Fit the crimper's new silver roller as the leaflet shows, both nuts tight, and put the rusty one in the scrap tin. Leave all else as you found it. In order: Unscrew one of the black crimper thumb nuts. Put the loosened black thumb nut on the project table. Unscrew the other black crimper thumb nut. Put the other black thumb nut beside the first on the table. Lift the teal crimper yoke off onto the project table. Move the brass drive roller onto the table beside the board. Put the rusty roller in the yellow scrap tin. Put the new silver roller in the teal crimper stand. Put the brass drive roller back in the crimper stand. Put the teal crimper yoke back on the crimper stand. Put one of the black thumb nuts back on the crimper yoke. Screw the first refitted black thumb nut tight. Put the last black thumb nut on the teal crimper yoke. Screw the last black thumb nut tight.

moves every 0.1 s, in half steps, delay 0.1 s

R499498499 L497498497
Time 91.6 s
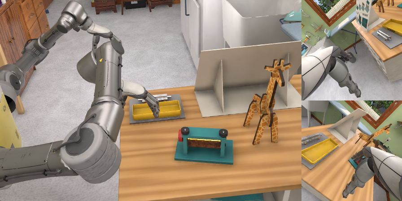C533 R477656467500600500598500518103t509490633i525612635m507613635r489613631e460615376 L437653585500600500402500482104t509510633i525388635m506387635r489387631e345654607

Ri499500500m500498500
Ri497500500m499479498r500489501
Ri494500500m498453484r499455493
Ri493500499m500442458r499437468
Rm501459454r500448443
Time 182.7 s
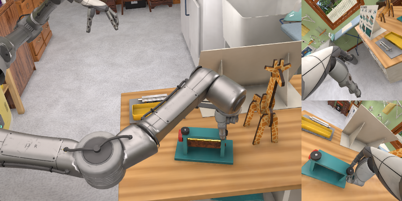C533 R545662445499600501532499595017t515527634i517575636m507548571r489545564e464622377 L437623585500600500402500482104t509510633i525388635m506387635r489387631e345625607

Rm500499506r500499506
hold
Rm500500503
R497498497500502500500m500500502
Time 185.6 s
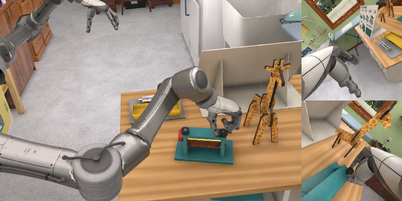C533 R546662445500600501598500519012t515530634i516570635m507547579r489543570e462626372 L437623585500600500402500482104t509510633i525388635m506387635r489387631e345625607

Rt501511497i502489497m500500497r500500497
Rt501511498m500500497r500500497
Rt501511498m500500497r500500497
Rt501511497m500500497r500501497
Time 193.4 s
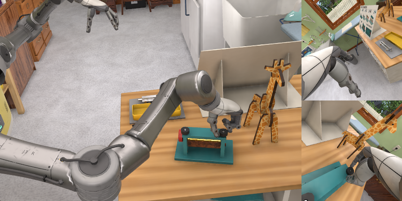C533 R546662445499600501597500525017t515527634i517574636m507547580r489543571e462626373 L437623585500600500402500482104t509510633i525388635m506387635r489387631e345625607

R499498499499564501500
R499498499499564501500
R497500497497564500500
R497500497497564500500
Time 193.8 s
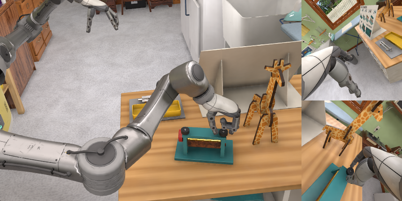C533 R546662445499600502598501479017t515527634i517574636m507547580r489543571e464628382 L437623585500600500402500482104t509510633i525388635m506387635r489387631e345625607

R497498500499564501500
R497498500499562501500
R496498499497562503500
R496498499497552503500
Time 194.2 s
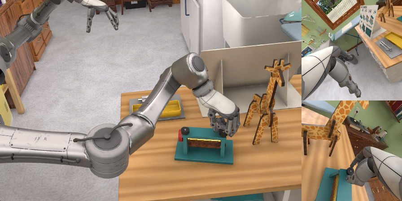C533 R546662445500600502578501438017t515527634i517574636m507547580r489543571e465627397 L437623585500600500402500482104t509510633i525388635m506387635r489387631e345624607

R496500499499528501500
hold
hold
hold
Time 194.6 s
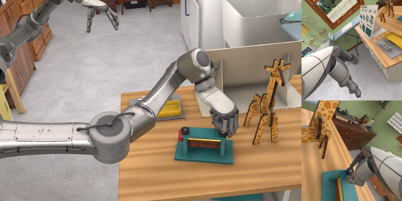C533 R545662445499600501566501425017t515527634i517574636m507547580r489543571e465627402 L437623585500600500402500482104t509510633i525388635m506387635r489387631e345624607

hold
R497498497
hold
hold
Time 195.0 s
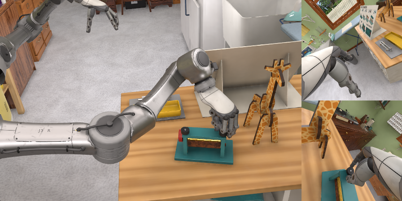C533 R545662445499600501566501425017t515527634i517574636m507547580r489543571e465627402 L437623586500600500402500482104t509510633i525388635m506387635r489387631e345625607

hold
R499498499t500502500i499497500
Rt501504500i500495500
Ri500495500
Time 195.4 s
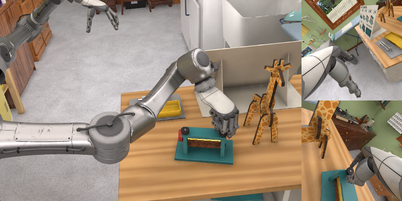C533 R545662445499600501566501425014t515529634i516572636m507547580r489543571e465627402 L437623585500600500402500482104t509510633i525388635m506387635r489387631e345624607

Rt500503501i500494500
Rt499500500i500497499
Rt500504499i501493498m500500499r500500499
Rt501509497i502489496m500500496r500500497
Rt501511497i502488496
Rt501511498i502488497m500500497r500500497
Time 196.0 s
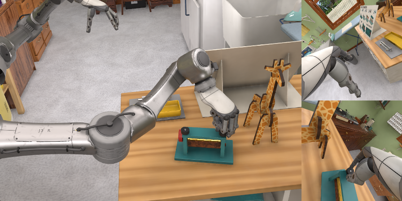C533 R546662445499600501566501425011t515531634i517570635m507547578r489544569e465627402 L437623585500600500402500482104t509510633i525388635m506387635r489387631e345625607

Rt501510498m500500497r500500497
Rt501510497m500500497r500500497
Rt500510497m500500497r500501497
Rt500510497m500500497r500501497
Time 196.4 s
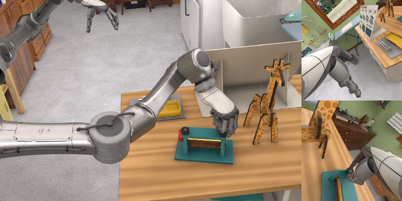C533 R545662445499600501566501425011t515531634i517570636m507548574r489544565e465627402 L437623585500600500402500482104t509510633i525388635m506387635r489387631e345625607

hold
Rt500510498m500500497r500501497
Rt500510498m500500497
Rt500510498m500500497r500501498
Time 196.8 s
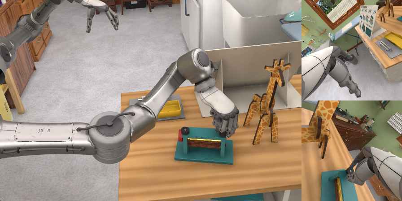C533 R545662445499600501566501425011t515531634i517570636m507548571r489545562e465627402 L437623585500600500402500482104t509510633i525388635m506387635r489387631e345625607

R497498497500486500500t500510497m500501498r500501499
R497498497500458500500
R497498497501434499500
R497498497501424499500
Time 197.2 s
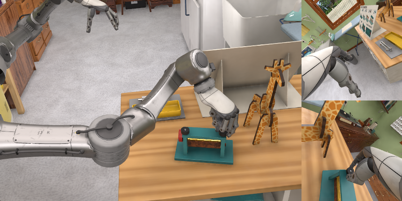C533 R545662445499600500579501439011t515531634i517570636m507548568r489546560e465628393 L437623586500600500402500482104t509510633i525388635m506387635r489387631e345625607

R497498497503424500500
R499498496503424500500t500510498
R499498496503424500500t500510498
R497498497503424500500t500510498
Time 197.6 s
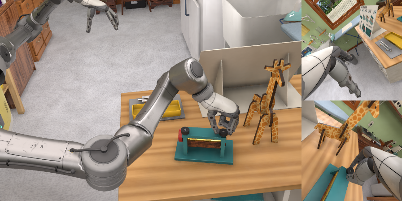C533 R546662445499600500600501491011t515531634i517570636m507549568r489546560e463630378 L437623585500600500402500482104t509510633i525388635m506387635r489387631e345625607

R497498497503424500500t500510497
R499498496503424500500t500510497
R499498496503426500500t500510497
R499498496503428500500t500510498
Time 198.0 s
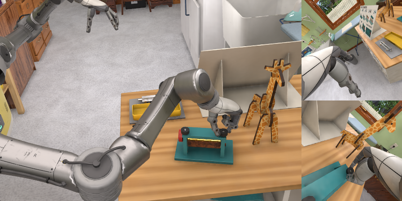C533 R546662445499600500590501545011t515531634i517570636m507549568r489546560e462628371 L437623585500600500402500482104t509510633i525388635m506387635r489387631e345625607

R499498496503428500500t500510498
R499498496503428500500t500510498
R499498496503430500500t500510497
R499496496501434501500t500510497
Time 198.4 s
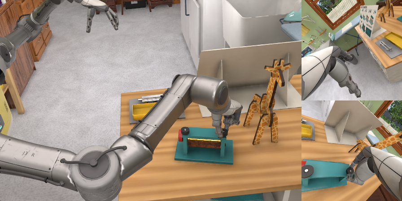C533 R546662445500600500555500583011t515531634i517570636m507549568r489546560e463625374 L437623585500600500402500482104t509510633i525388635m506387635r489387631e345625607

R499498496501456501500t500510497
Rt500510498
Rt500510498
Rt500510498
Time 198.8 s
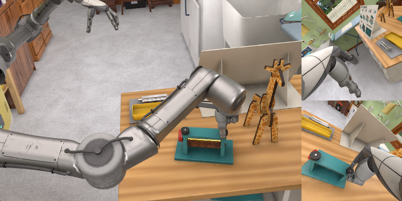C533 R546662445499600501532499595011t515531634i517570636m507549568r489546560e464623378 L437623585500600500402500482104t509510633i525388635m506387635r489387631e345625607

R497498497500500500500t500510497
Rt500510497
R497496497t500510497
Rt500510497
Rt500510498
R497494497t500510498
Rt500510498
R497498497t500510497
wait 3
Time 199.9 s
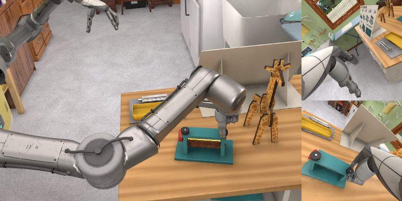C533 R546662445499600501532500595013t515530634i517571636m507549568r489546560e464623378 L437623585500600500402500482104t509510633i525388635m506387635r489387631e345625607

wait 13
R497498497t501507499i501491498
Rt500502500i500497500
Rt500499500i500501500
hold
Ri500501499
Rt500499500
Rt499497500i500502500
hold
Rt500499500m500500501r500500501
Ri500501500m500499506r500498505
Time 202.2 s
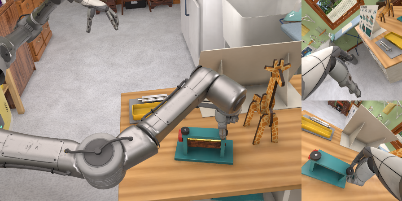C533 R546662445499600501532500595017t515527634i517573636m507549568r489546560e464623378 L437623585500600500402500482104t509510633i525388635m506387635r489387631e345625607

Rm500498508r500499506
Rm500499508r500499506
Rm500500506r500499506
Rt500499500m500500502
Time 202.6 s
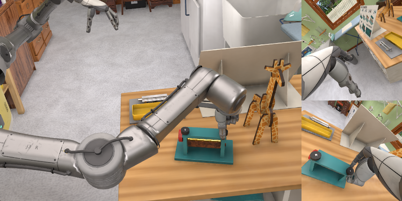C533 R546662445499600501532500595016t515528634i517575636m507547577r489545567e464623378 L437623585500600500402500482104t509510633i525388635m506387635r489387631e345625607

R497498497500506500500m500500502r500499503
R497498497500528500500m500500502
R497498497500552500500
R497498497500562500500
